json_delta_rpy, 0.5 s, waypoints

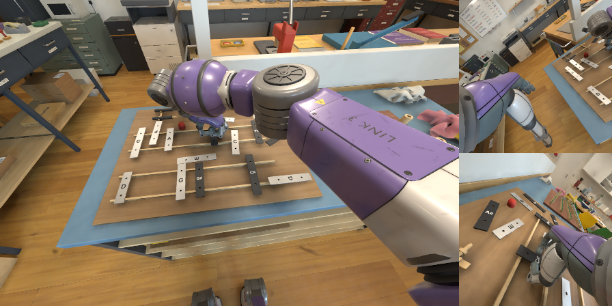R 566 -8 14, 0 0 -100, -2 -100 0, 10, tips 17 29 107, 17 64 108, 6 44 74, -10 40 66. L 353 444 262, 0 0 -100, -100 0 0, 96, tips 15 12 123, 21 -106 124, 4 -106 125, -13 -107 122. Base. Head -8 52. Camera 171 -11 412, 61 -9 -79, -14 -99 0

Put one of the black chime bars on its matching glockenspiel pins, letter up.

{"right": {"position": {"x": -0.2, "y": 0.0, "z": 13.1}, "grip": 0.00, "thumb": {"thumb_x": 0.6, "thumb_y": 3.6, "thumb_z": -1.5}, "index": {"index_x": 1.4, "index_y": -6.7, "index_z": -2.7}, "middle": {"middle_x": 0.0, "middle_y": 0.1, "middle_z": -5.5}, "ring": {"ring_x": 0.0, "ring_y": 0.0, "ring_z": -5.5}}}
